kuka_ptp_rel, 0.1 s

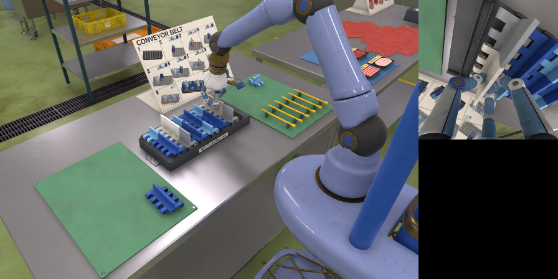R joints 9 34 13 95 -15 43 -75, 595 -7 78, 17 -4 -98, 7 100 -3, 1, tips 0 -11 146, 5 5 145, -4 6 144. Torso joints 530. Base. Camera -137 717 725, 56 -54 -62, -69 -72 0

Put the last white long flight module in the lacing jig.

PTP_REL {A1 -0.01, A2 0.12, A3 -0.03, A4 0.03, A5 -0.04, A6 -0.15, A7 0.03}
GRIP(17.1)
